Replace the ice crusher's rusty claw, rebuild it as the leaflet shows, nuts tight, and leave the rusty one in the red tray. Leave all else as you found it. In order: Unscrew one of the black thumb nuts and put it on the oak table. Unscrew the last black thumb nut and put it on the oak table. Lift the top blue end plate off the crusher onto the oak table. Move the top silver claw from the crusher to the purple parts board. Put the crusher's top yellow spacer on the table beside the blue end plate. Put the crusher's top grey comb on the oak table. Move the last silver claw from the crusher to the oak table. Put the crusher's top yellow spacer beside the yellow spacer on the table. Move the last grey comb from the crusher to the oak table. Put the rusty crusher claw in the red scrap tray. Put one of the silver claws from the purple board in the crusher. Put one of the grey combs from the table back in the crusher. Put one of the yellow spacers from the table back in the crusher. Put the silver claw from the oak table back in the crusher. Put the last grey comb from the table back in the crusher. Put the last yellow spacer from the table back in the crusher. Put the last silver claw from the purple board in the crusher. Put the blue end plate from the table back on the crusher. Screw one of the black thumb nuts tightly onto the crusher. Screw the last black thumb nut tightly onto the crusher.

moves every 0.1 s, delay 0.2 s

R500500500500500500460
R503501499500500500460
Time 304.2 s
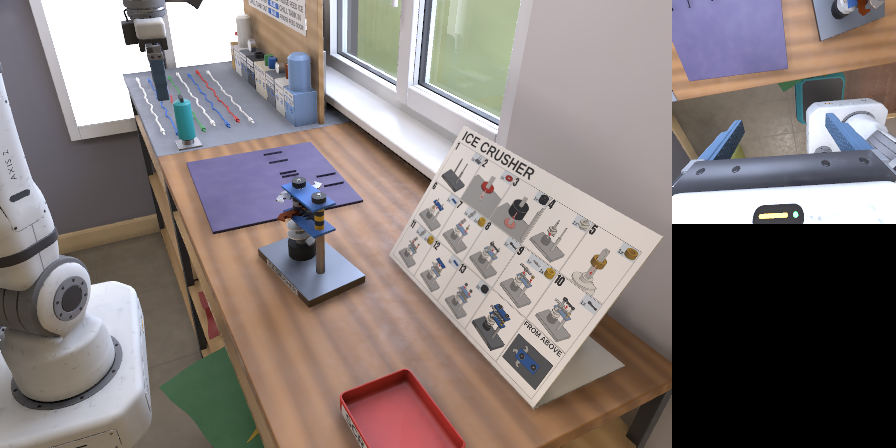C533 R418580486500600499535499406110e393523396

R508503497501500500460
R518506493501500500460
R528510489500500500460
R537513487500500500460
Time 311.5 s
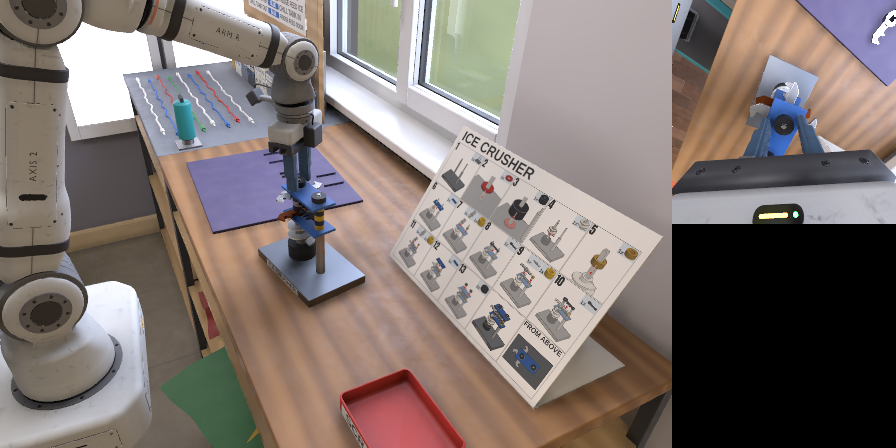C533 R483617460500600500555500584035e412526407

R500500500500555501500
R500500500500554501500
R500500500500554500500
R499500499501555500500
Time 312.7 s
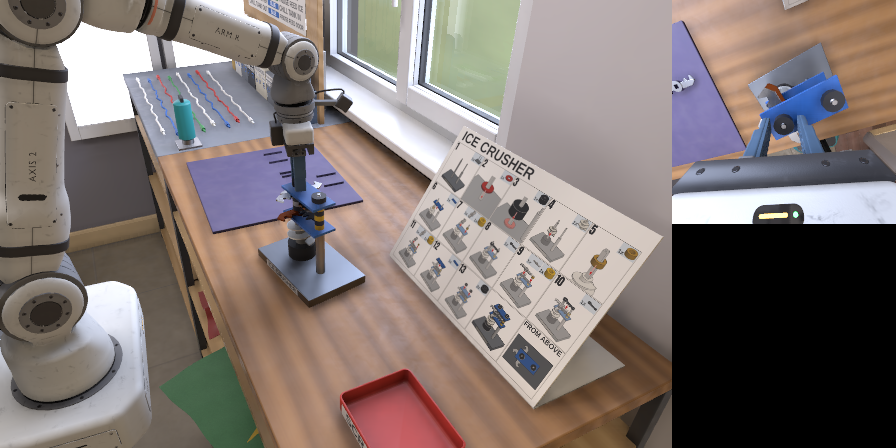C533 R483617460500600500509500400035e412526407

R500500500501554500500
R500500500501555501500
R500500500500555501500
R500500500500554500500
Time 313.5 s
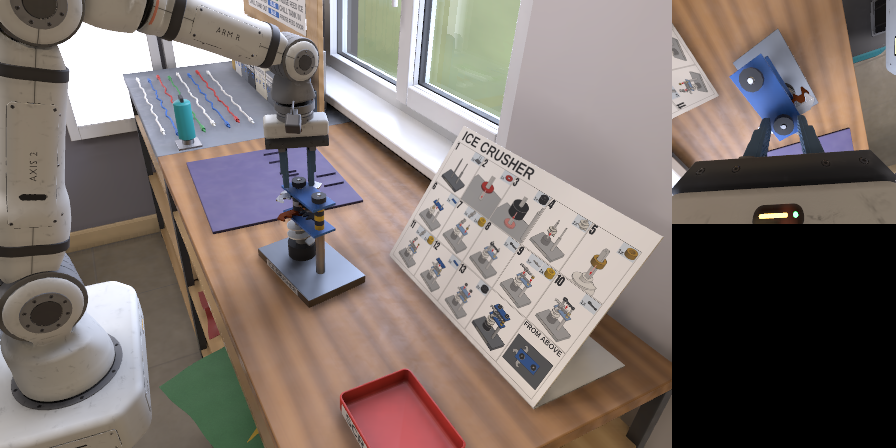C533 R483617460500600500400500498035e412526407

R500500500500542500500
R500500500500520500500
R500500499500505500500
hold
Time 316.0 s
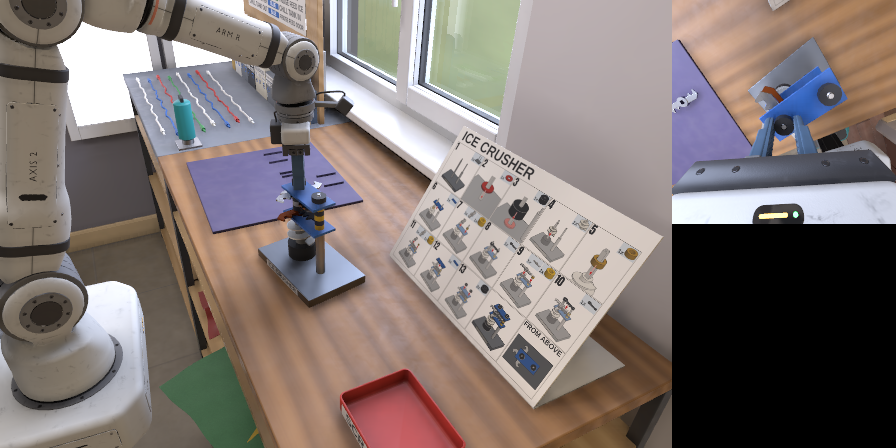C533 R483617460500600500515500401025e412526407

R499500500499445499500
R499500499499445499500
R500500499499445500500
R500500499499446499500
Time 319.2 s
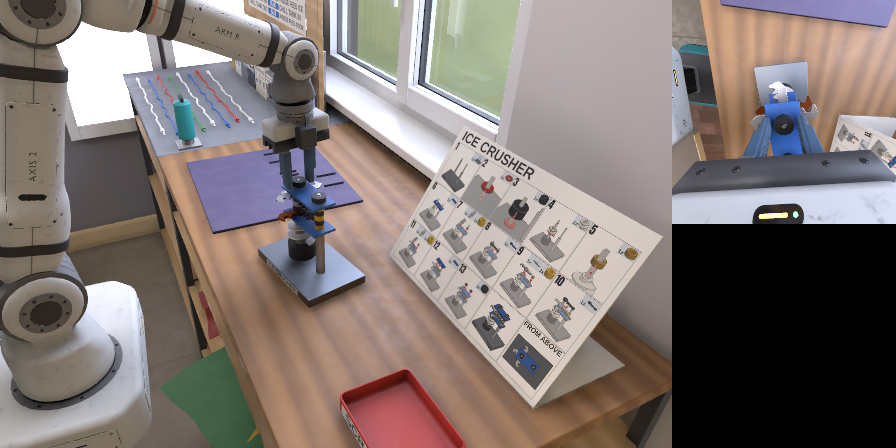C533 R483617460500600500589500546035e412526407

R499500500500555500500
R500500499501555501500
R500499500501554501500
R500499500500554500500
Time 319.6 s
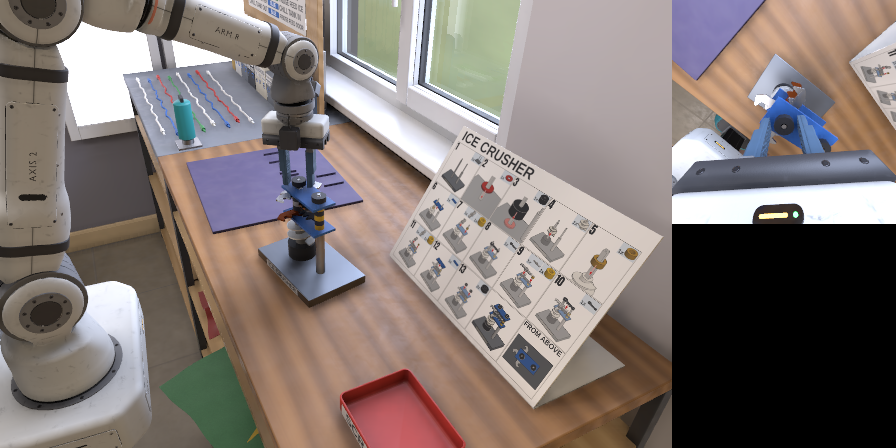C533 R483617460500600500594500466035e412526407

R500500500500554500500
R500500500501555500500
R500500500501555500500
R499500500500554501500
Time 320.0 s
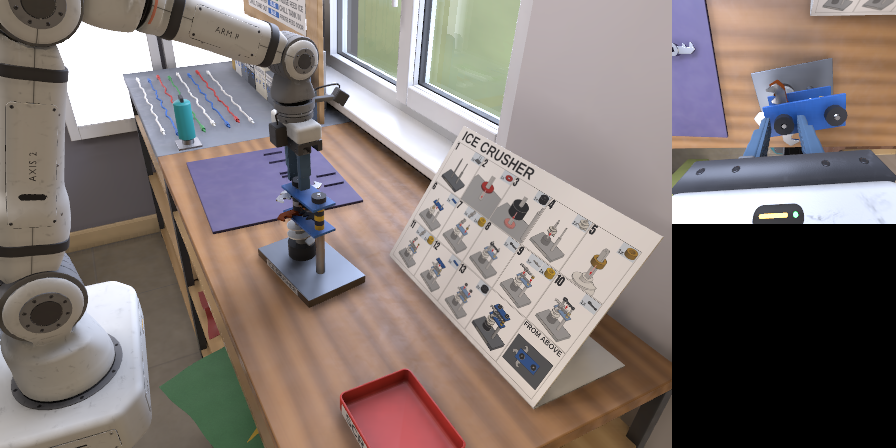C533 R483617460500600500540500408035e412526407

R500500500500554501500
R500500500501555500500
R500500500501555500500
R500499500500554500500
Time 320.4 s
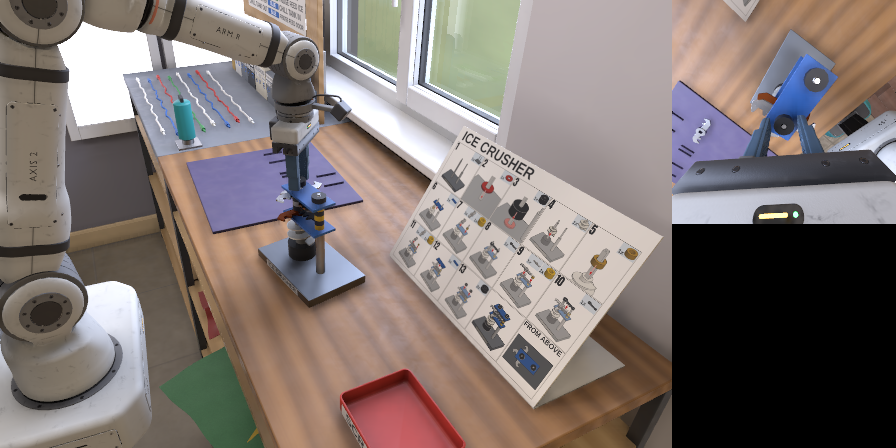C533 R483617460500600500460500409035e412526407

R500500500500554500500
R500500500501555500500
R500500500501555500500
R500500500500554500500
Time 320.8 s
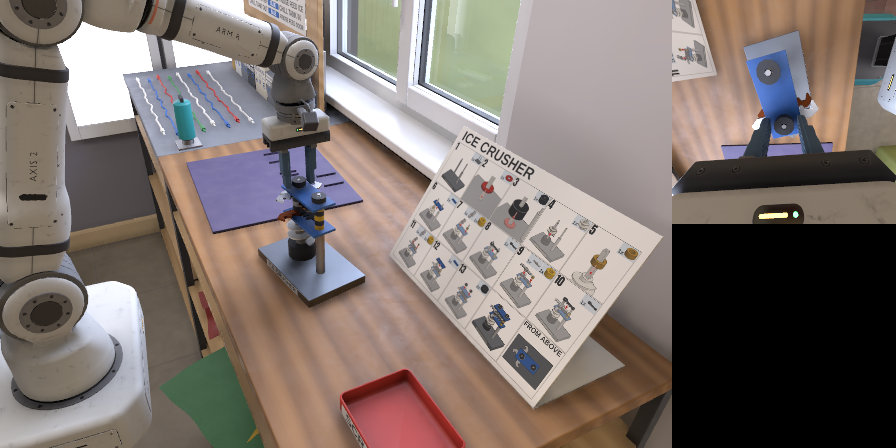C533 R483617460500600500405500467035e412526407

R500500500500554500500
R500499500501551500500
R500499500501532500500
hold
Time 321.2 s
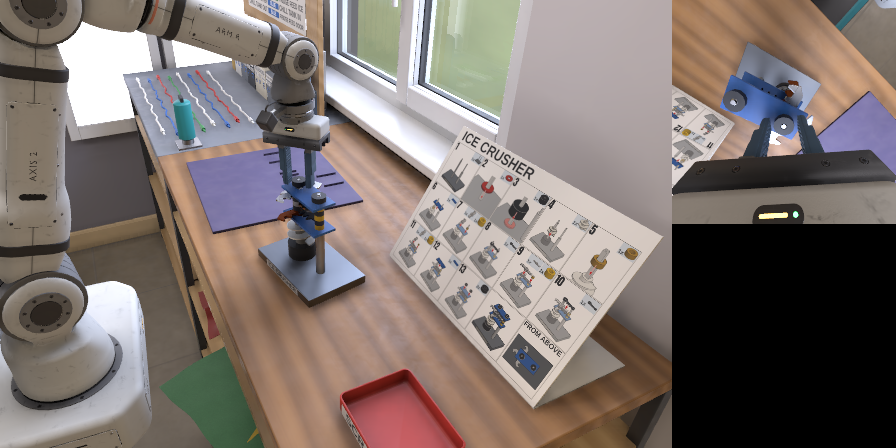C533 R483617460500600500412500547035e412526407

hold
R500500500500500500465
hold
hold
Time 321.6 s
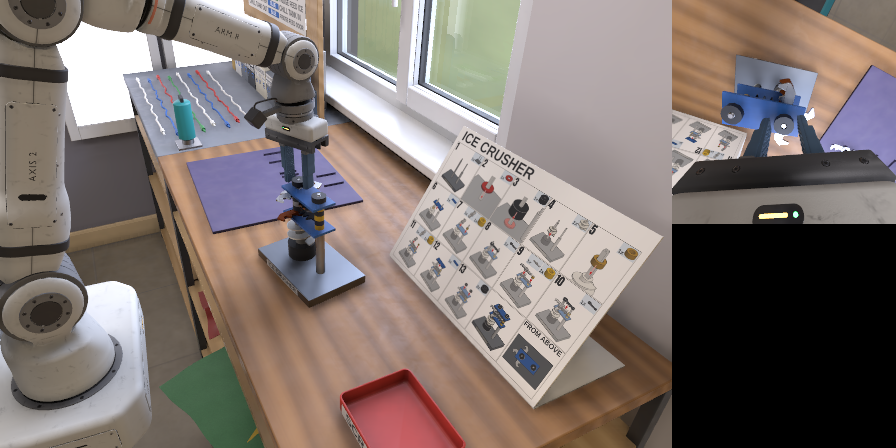C533 R483617460500600500422500562035e412526407

hold
hold
hold
R500500499500496500500
R500500499500477500500
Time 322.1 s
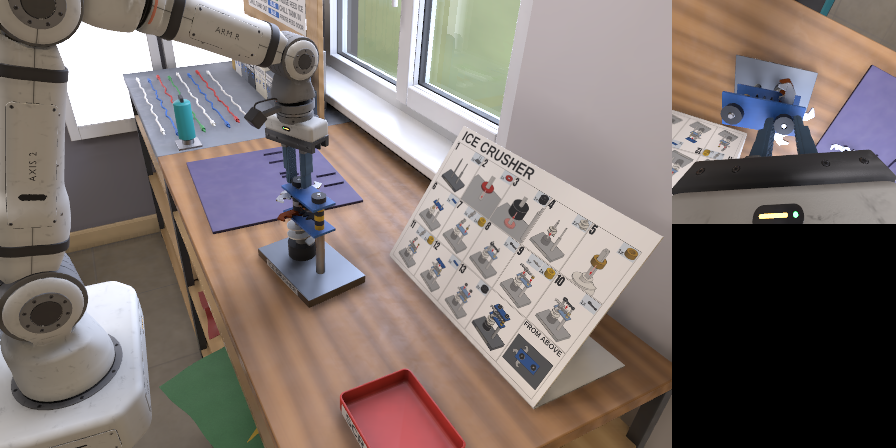C533 R483617460500600500422500562025e412526407

R500500500499457500500
R500500499499447500500
R500500499499445500500
R500500499499445499500
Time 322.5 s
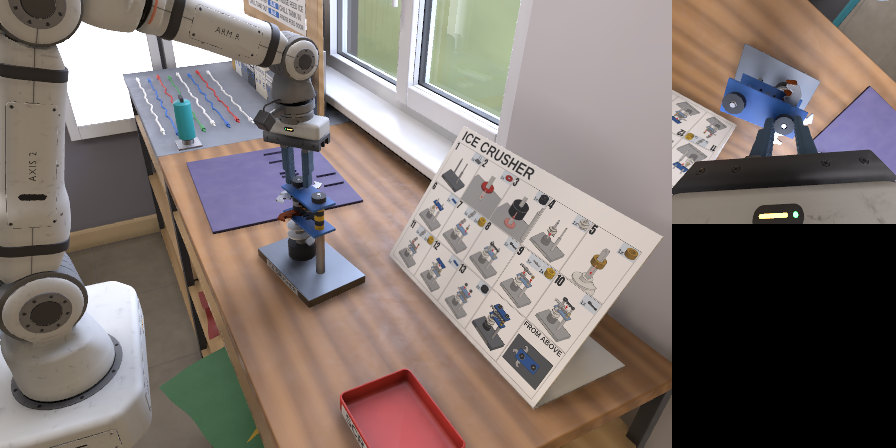C533 R483617460500600500406500533025e412526407

R500500499499446499500
R500500499499446499500
R500500499500445499500
R500500500500445499500
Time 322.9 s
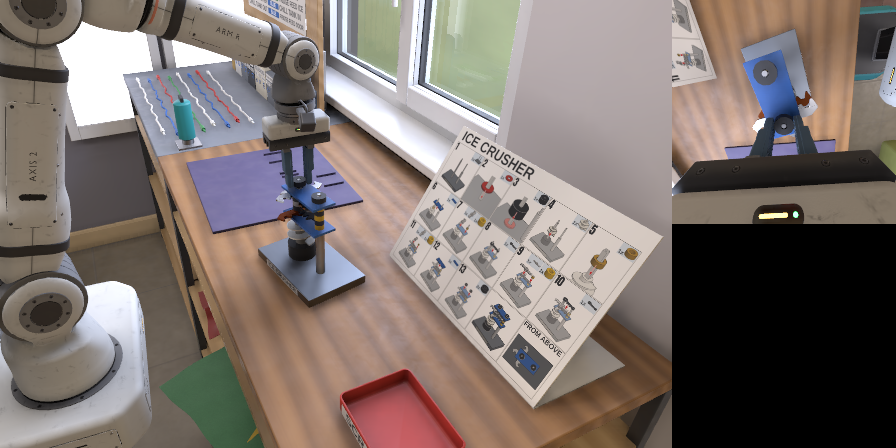C533 R483617460500600500411500454025e412526407

R500500500499446499500
R500500500499446499500
R500500500500445499500
R500500500500445500500
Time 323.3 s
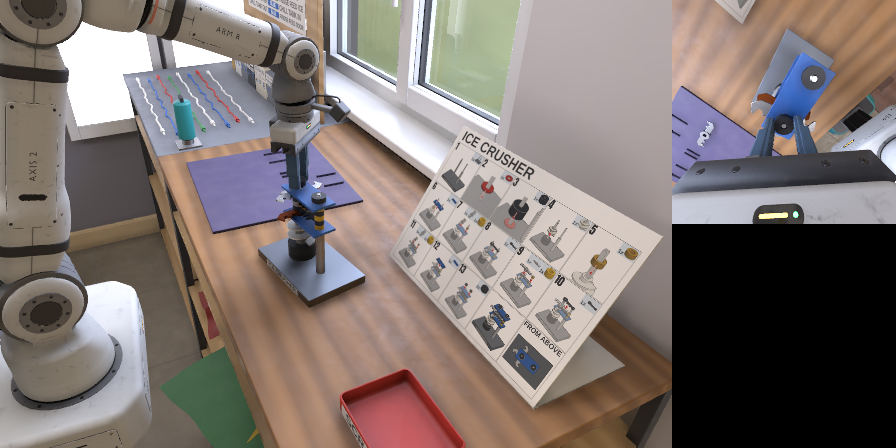C533 R483617460500600500474500404025e412526407

R500500500499445499500
R500500500500446499500
R500500500499446500500
R500500500499445499500
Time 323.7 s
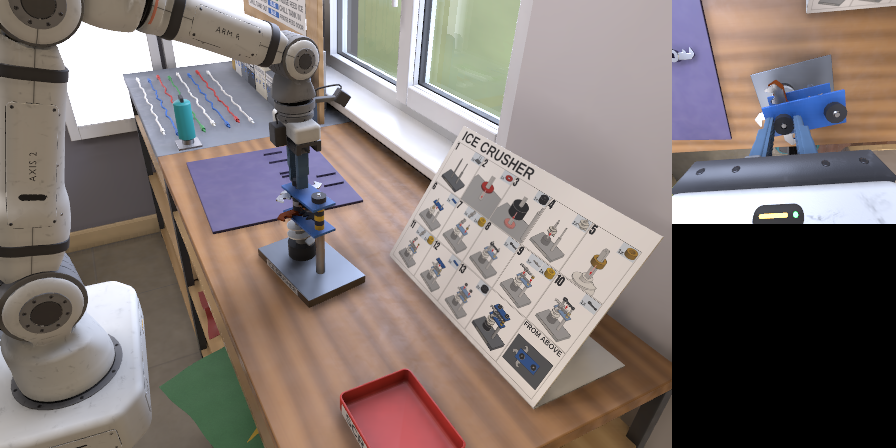C533 R483617460500600500553500415025e412526407

R500500500500445499500
R500500500499446499500
R500500500499446499500
R500500500500445499500
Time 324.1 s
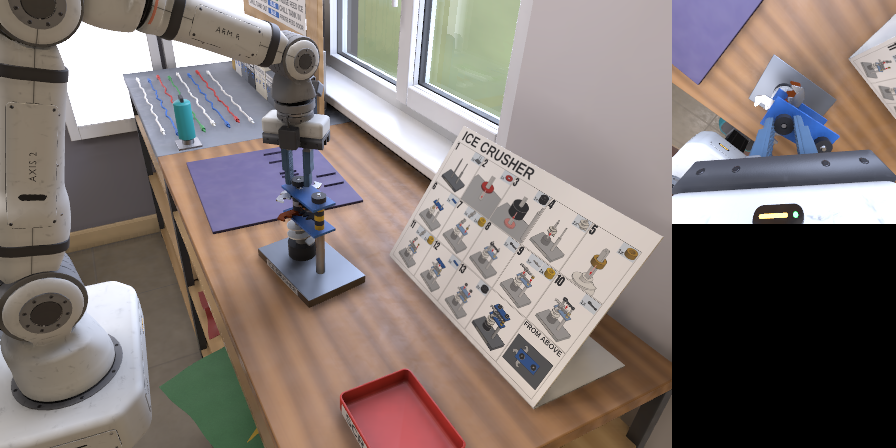C533 R483617460499600500598501481025e412526407

R500500500500445499500
R500500500500445499500
R500500500500446499500
R500500500500446499500
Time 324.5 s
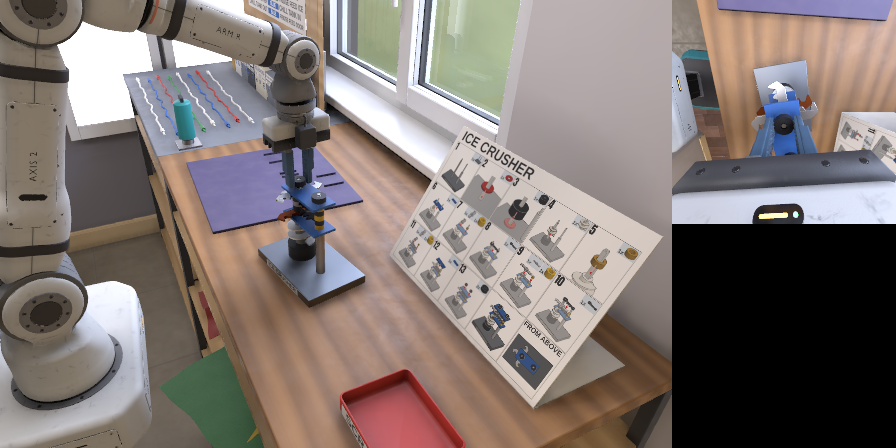C533 R483617460499600500581501559025e412526407

R500500500500445499500
R500500500500445499500
R500500500500449499500
R500500500500468499500
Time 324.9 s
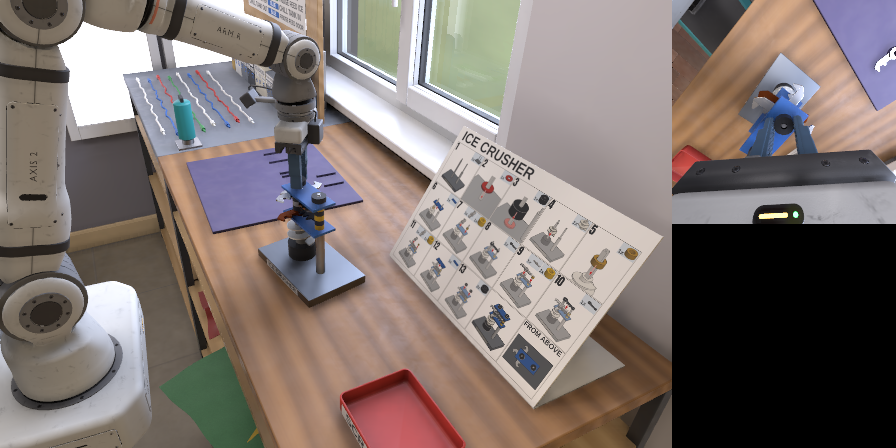C533 R483617460499600500511500599025e412526407

hold
hold
hold
R500500500500500500514
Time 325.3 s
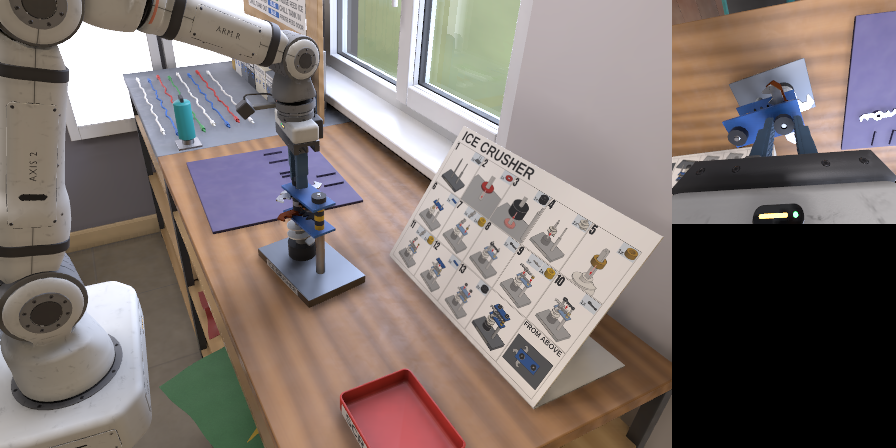C533 R483616460500600500463500593025e412526407

R500500500500500500510
hold
hold
R499500500500512500500
R500500500500534500500
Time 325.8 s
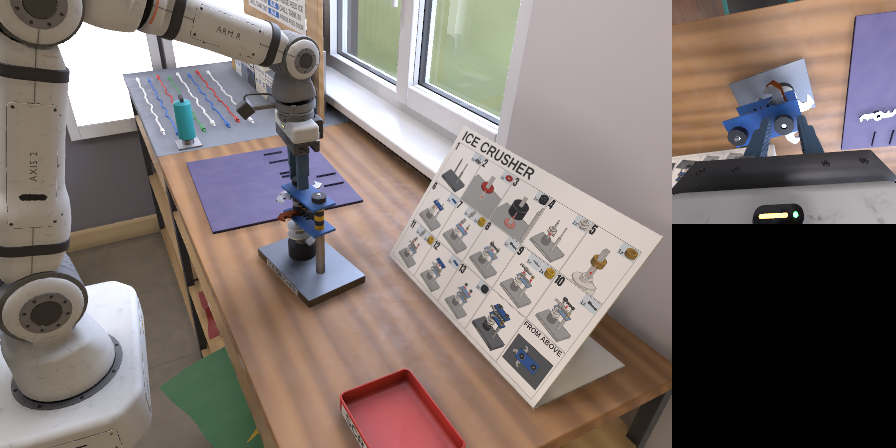C533 R483617460500600500463500593035e412526407

R500499500501549500500
R500499500501554500500
R500500499500555500500
R500500500500555500500
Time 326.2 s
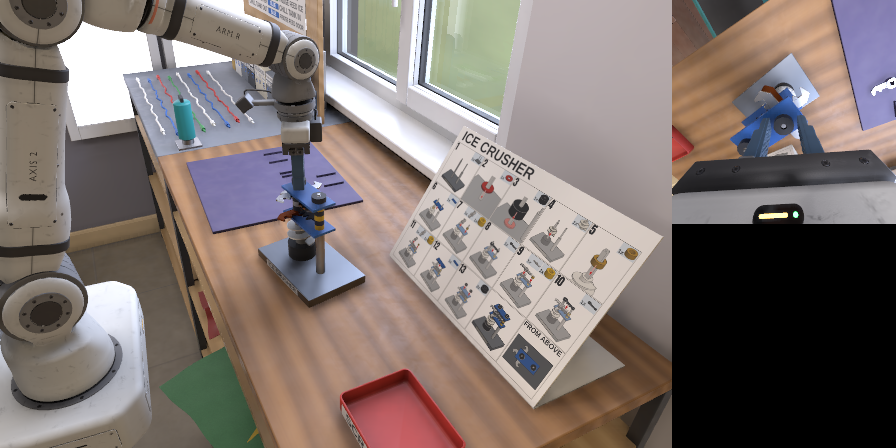C533 R483617460500600500506500600035e412526407

R500500500500554500500
R500500500500554500500
R500500500501555501500
R500500500501555501500
